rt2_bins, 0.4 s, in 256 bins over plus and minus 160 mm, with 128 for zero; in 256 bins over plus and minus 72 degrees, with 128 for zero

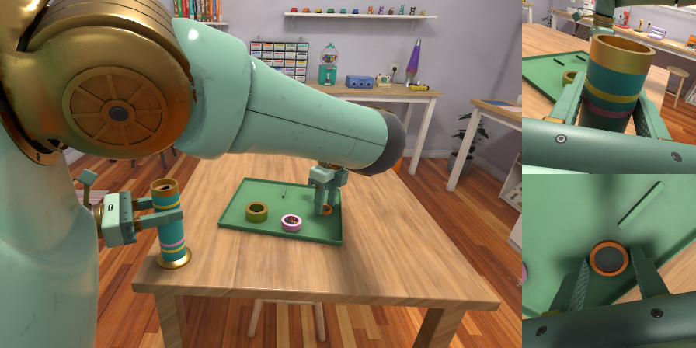R 398 -647 772, 0 0 -100, 42 -91 0, 47. L 337 -265 876, 9 -100 0, -100 -9 0, 48. Camera -165 -269 1192, 84 -29 -45, -32 -95 2

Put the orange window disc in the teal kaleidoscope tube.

0 128 128 127 128 128 128 145 128 128 128 128 128 128 156
